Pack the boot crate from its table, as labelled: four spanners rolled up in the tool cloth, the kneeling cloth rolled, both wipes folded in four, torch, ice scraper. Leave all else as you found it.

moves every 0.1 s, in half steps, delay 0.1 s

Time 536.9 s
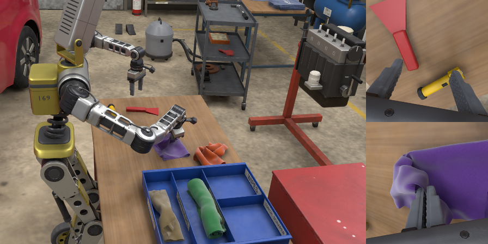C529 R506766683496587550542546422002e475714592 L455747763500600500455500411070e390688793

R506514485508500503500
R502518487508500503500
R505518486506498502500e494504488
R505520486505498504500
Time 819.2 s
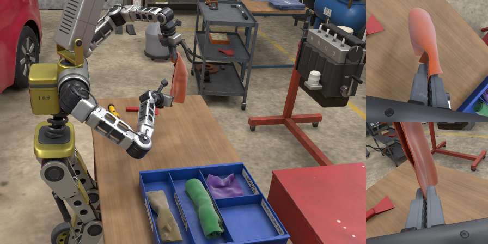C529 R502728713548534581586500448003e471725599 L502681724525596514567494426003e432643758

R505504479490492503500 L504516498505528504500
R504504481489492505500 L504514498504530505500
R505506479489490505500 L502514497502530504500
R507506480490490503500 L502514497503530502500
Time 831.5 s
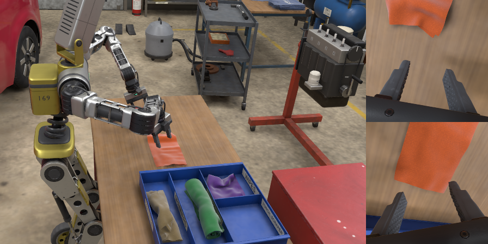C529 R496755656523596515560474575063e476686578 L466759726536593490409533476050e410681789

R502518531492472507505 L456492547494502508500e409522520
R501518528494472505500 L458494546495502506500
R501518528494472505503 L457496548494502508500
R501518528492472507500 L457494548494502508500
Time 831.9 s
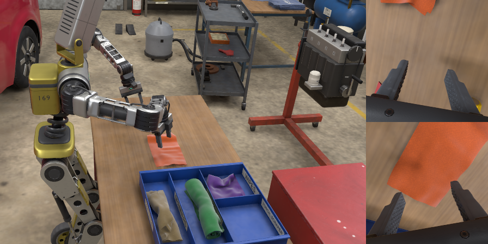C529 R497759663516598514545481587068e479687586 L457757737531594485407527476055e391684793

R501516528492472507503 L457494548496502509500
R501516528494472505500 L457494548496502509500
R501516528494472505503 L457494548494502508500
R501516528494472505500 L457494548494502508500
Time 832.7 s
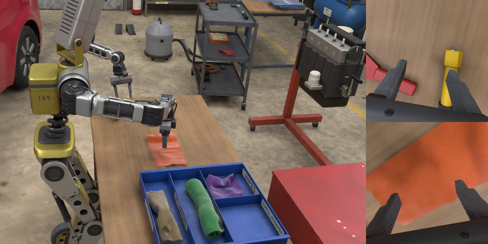C529 R498766675502600507506493600080e483691603 L439754757519595477404513477059e360690789

R499522522496478499500e500506534 L466502542492502504500
R500522520496480499500 L468502541491500506500
R499522522496480499504 L466504540492500507504
R497524520496480499500 L466504540494500505500e479512487
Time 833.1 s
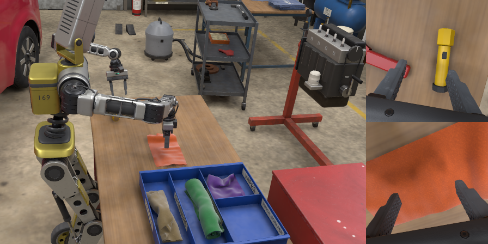C529 R498770680499600503489497599080e483693611 L432754766515595472403508478059e352692786

R497522520497482498500 L469504539494500505497e483510490
R499524512498488499500 L475504534495500504500e490508493
R500524507 L479506529495500504500
R500528503 L478508526495500504500
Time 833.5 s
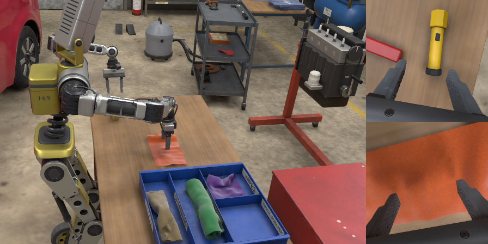C529 R498775684500600500476500597084e482697617 L426755775511594467403504478060e348694784

R500524503 L481506523495500504500
R500516500 L489502515
hold
R500500500 L500500500
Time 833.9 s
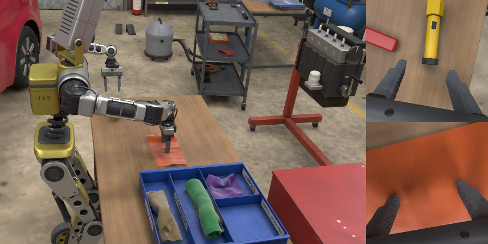C529 R498780684500600500476500597084e482700618 L422756779509593464403501477060e347694783

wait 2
R500502500
R500506500
R500508500
R500508500
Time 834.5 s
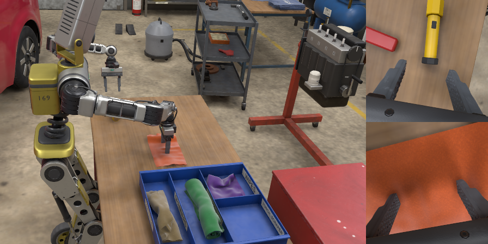C529 R498781684500600500476500597084e481700619 L422756779509593464403501477060e347694783

R500508500
R500508500500500500493
R500508500
hold
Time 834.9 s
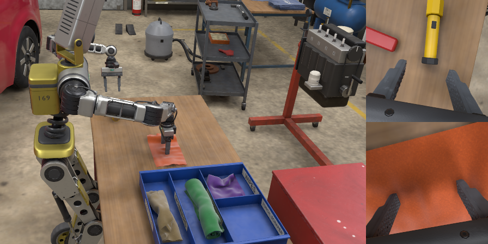C529 R498782684500600500476500597084e481701619 L422756779509593464403501477060e347694783

hold
R498508499500500500490
R498508499500500500490
R498508499500500500496
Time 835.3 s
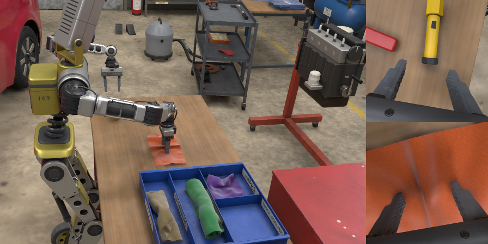C529 R498782684500600500476500597068e481701619 L422756779509593464403501477060e347694783

hold
hold
hold
R498508499499500502491
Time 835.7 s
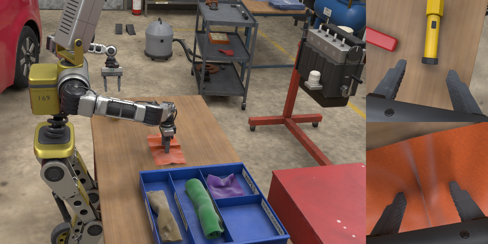C529 R498782684501600500476500597064e481701619 L422756779509593464403501477060e347694783

hold
R498508499500500500495
hold
R500508497499500502492
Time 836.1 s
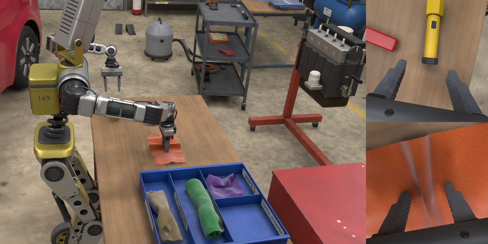C529 R498782684500600500476500597051e481701619 L422756779509593464403501477060e347694783

hold
R498508499500500500494
hold
R500508497500500500493
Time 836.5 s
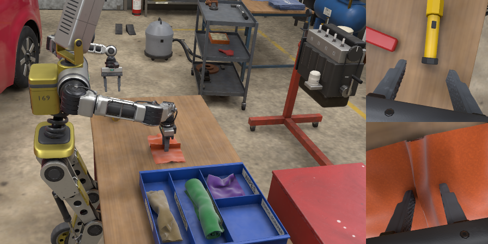C529 R498782684500600500476500597037e481701619 L422756779509593464403501477060e347694783

hold
R498508499499500502493
hold
R498508499500500500494
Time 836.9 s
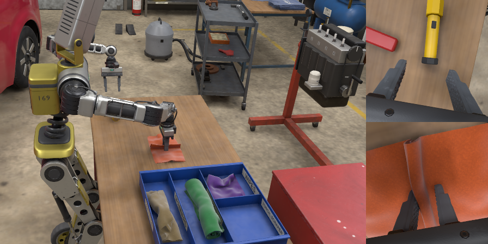C529 R498782684500600500476500597024e481701619 L422756779509593464403501477060e347694783

hold
R498508499500500500492
hold
R500508497499500502496
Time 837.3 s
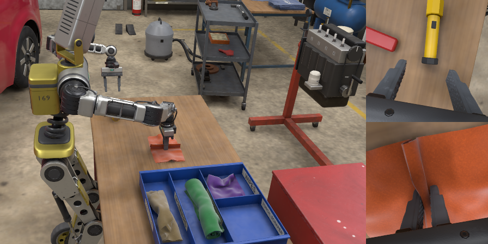C529 R498782684500600500476500597011e481701619 L422756779509593464403501477060e347694783

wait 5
R500510497
hold
R500508497
hold
hold
hold
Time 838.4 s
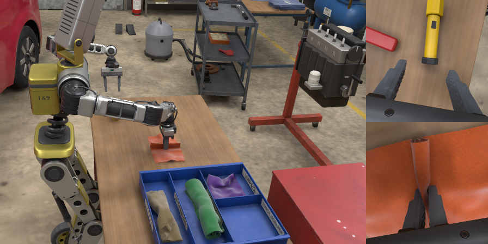C529 R498782684500600500476500597007e481701619 L422756779509593464403501477060e347694783

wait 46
R499488494
R500466490498502499500
R503450492
R504448495500504500500
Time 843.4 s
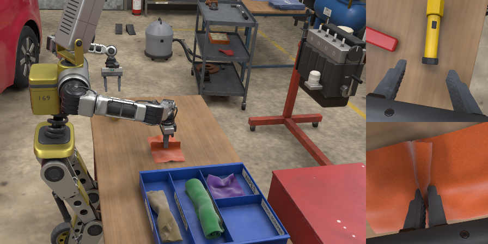C529 R498777683500600499477501597006e482699618 L422756779509593464403501477060e347694783

R502450497500506500500
R504450498500506500500
R504450498500506500500
R506454495502510501500e503472490
